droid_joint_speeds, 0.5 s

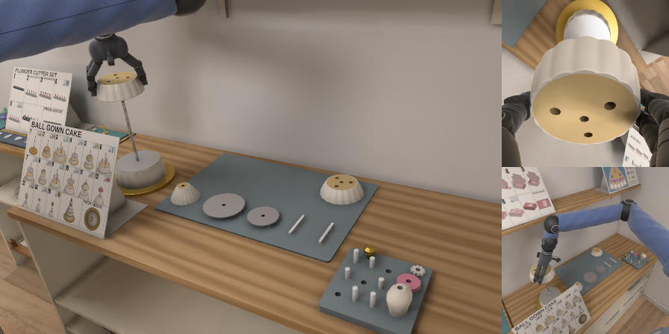R joints 94 31 -91 108 -71 -8 31, 794 9 359, 27 27 -92, -71 71 1, 133, tips 0 -79 178, 15 78 179, -15 75 179. Torso joints 908. Base. Camera -150 -1113 788, 72 49 -49, 52 -85 -10

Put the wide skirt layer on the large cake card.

[-0.03, 0.00, -0.01, 0.00, 0.02, -0.03, -0.01, 0.22, 0.000, 0.000, 0.000, 0.000, 0.000, 0.000, 0.000, 0.000, 0.000, 0.000, 0.000, 0.000, 0.000]
